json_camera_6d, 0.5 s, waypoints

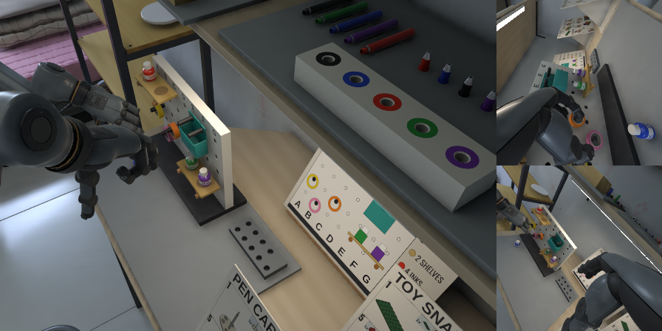R -191 27 646, 0 69 73, 56 -60 57, 96, tips 17 -13 122, 29 105 124, 6 107 125, -13 40 67. L -302 -106 1149, 44 25 86, -82 -29 50, 29, tips 17 -15 123, 26 -77 125, 6 -44 74, -13 -40 66. Camera 921, 0 -69 -73
{"right": {"position": [-0.191, 0.027, 0.646], "rotation": [-0.832, -0.403, 0.383, 0.555, -0.603, 0.572], "gripper": 0.096, "thumb": [0.017, -0.013, 0.122], "index": [0.029, 0.105, 0.124], "middle": [0.006, 0.107, 0.125], "ring": [-0.013, 0.040, 0.067]}, "left": {"position": [-0.302, -0.106, 1.149], "rotation": [-0.373, 0.924, -0.083, -0.818, -0.286, 0.499], "gripper": 0.029, "thumb": [0.017, -0.015, 0.123], "index": [0.026, -0.077, 0.125], "middle": [0.006, -0.044, 0.074], "ring": [-0.013, -0.040, 0.066]}}

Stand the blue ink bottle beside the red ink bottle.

{"right": {"position": [-0.191, 0.026, 0.646], "rotation": [-0.832, -0.402, 0.383, 0.555, -0.604, 0.572], "gripper": 0.096, "thumb": [0.017, -0.013, 0.122], "index": [0.029, 0.107, 0.123], "middle": [0.006, 0.107, 0.125], "ring": [-0.013, 0.040, 0.067]}, "left": {"position": [-0.312, -0.032, 1.206], "rotation": [-0.390, 0.916, -0.099, -0.823, -0.298, 0.483], "gripper": 0.029, "thumb": [0.016, -0.016, 0.123], "index": [0.026, -0.077, 0.125], "middle": [0.006, -0.044, 0.075], "ring": [-0.013, -0.040, 0.066]}}
